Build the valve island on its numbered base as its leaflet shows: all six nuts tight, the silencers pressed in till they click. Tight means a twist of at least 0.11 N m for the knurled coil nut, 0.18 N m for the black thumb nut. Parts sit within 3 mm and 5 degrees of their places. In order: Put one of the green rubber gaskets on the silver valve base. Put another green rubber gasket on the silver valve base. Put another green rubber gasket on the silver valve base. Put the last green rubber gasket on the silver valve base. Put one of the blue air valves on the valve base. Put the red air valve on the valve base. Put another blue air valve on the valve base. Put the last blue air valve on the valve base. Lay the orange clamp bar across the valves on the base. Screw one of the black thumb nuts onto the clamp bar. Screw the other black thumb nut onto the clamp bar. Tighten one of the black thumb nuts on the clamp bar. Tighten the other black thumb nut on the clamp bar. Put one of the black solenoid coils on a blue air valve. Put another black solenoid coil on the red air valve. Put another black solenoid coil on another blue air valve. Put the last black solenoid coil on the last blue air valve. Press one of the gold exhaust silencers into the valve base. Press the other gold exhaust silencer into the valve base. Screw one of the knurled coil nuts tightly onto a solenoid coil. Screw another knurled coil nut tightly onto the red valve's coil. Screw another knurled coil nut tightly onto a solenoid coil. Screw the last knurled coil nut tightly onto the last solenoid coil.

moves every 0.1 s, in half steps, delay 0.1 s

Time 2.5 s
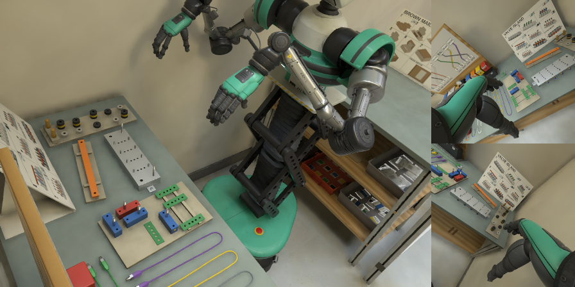C543 R491671548501600501420501440096t515488623i521606624m504606625r487607622l472604602e536685611 L534650447501600500580499560096t515512623i521394624m504394625r487393622l472396602e619649436

hold
B502501499
B507505498
B514510496
B520515494
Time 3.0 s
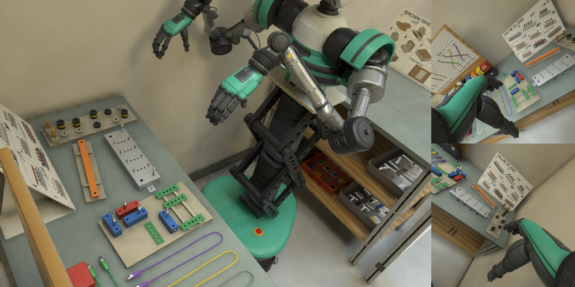C543 R490671546500600500420500440096t515488623i521606624m504606625r487607622l472604602e536685608 L532649444501600500581500559096t515512623i521394624m504394625r487393622l472396602e618649432

B527519491
B532523489
B537526488
R499500499 B540528487
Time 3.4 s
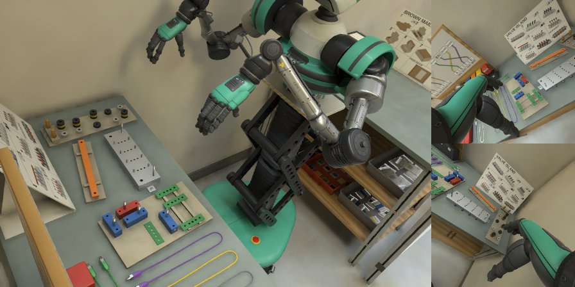C543 R485671535501600500418501443096t515488623i521606624m504606625r487607622l472604602e533685596 L525650432501600500582499557096t515512623i521394624m504394625r487393622l472396602e610649418

B542530486
B543530486
B543530487
B541529487
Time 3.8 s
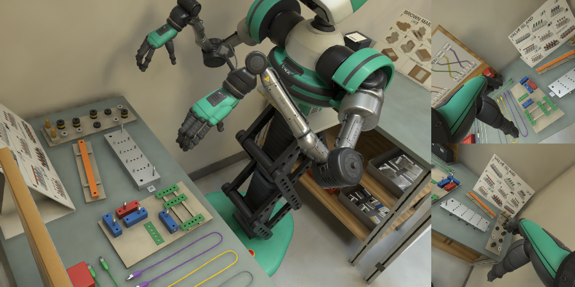C543 R477671517501600501416501446096t515488623i521606624m504606625r487607622l472604602e528685579 L512650413501600500585499553096t515512623i521394624m504394625r487393622l472396602e598649398

B537527488
B533523489
B529520491
B523516493
